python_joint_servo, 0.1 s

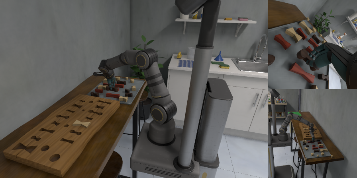R joints 26 18 2 97 -42 58 90, 444 -273 61, 0 0 -100, -4 -100 0, 7, tips 13 29 104, 20 49 105, 6 49 105. Torso joints 590. Base. Camera 1 746 580, 24 -87 -43, -96 -27 1
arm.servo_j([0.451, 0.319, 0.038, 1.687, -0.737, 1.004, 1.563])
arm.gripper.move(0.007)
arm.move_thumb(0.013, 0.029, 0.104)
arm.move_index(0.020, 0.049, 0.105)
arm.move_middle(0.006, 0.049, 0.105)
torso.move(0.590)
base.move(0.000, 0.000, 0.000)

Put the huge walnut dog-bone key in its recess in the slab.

arm.servo_j([0.357, 0.205, 0.080, 1.748, -0.719, 1.133, 1.659])
arm.gripper.move(0.000)
arm.move_thumb(0.014, 0.045, 0.098)
arm.move_index(0.019, 0.042, 0.103)
arm.move_middle(0.005, 0.041, 0.101)
